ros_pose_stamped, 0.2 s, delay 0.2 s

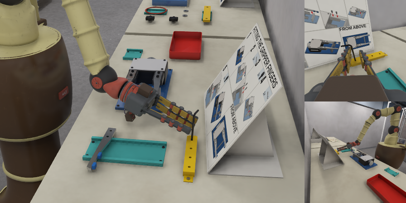R 724 -180 65, 95 -7 -32, -7 -100 0, 28. Base. Camera 984 -1097 691, -32 80 -50, 93 36 -1
pose: {position: {x: 0.7244, y: -0.1801, z: 0.0650}, orientation: {x: 0.811, y: -0.028, z: 0.584, w: 0.021}}
gripper: {position: 0.0280}
base: {forward: 0.0000, left: 0.0000, turn_left: 0.000}

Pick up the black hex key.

pose: {position: {x: 0.7010, y: -0.1778, z: 0.0739}, orientation: {x: 0.811, y: -0.031, z: 0.583, w: 0.025}}
base: {forward: 0.0001, left: -0.0002, turn_left: 0.000}
